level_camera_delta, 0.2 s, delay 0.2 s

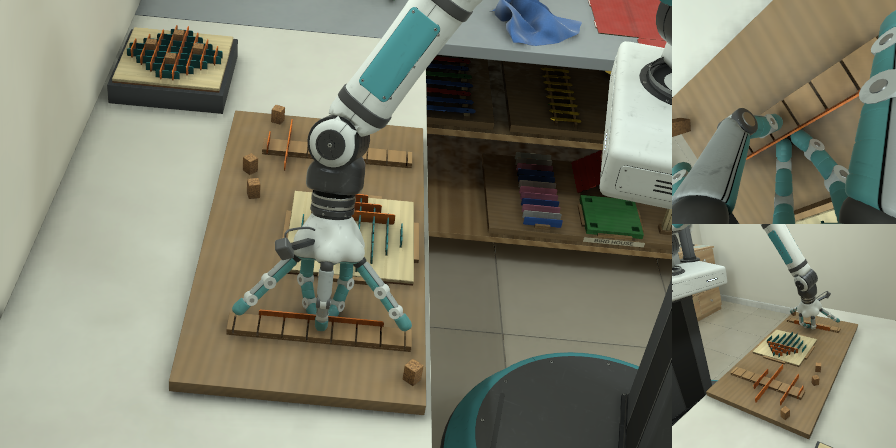R 57 1025 1067, -3 92 -39, 5 39 92, 17, tips 0 -16 147, 113 -37 129, 10 13 147, -10 13 147, -113 -37 129. Camera 1068, 5 63 78, 100 -7 0

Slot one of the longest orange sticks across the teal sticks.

R500499504500500500483t500509500i500500500m494493500r505493500l499499499
